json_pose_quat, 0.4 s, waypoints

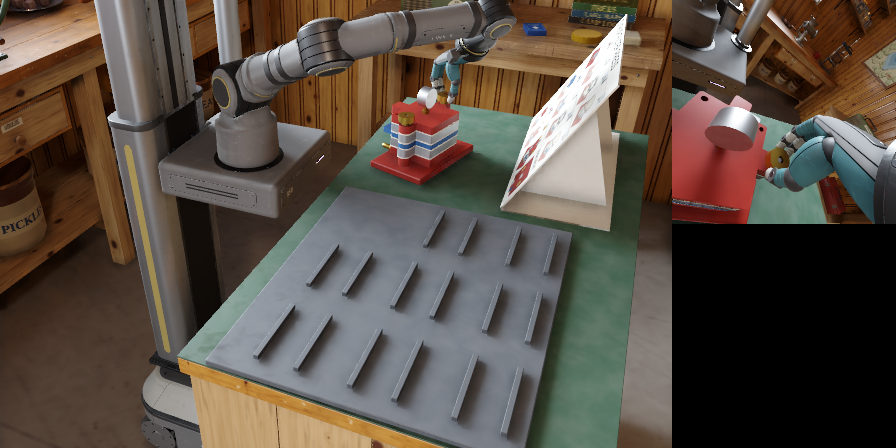R 438 171 124, 0 0 -100, -77 64 0, 24, tips 12 21 104, 18 58 105, 3 57 105. Base. Camera 728 -1112 657, -32 77 -55, 92 38 -1
{"arm": {"position": [0.438, 0.171, 0.124], "rotation": [0.001, -0.425, 0.905, 0.002], "gripper": 0.024, "thumb": [0.012, 0.021, 0.104], "index": [0.018, 0.058, 0.105], "middle": [0.003, 0.057, 0.105]}, "base": [0.000, 0.000, 0.000]}

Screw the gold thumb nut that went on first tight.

{"arm": {"position": [0.437, 0.172, 0.124], "rotation": [0.000, -0.424, 0.906, 0.001], "gripper": 0.030, "thumb": [0.012, 0.019, 0.104], "index": [0.018, 0.062, 0.105], "middle": [0.003, 0.061, 0.104]}}
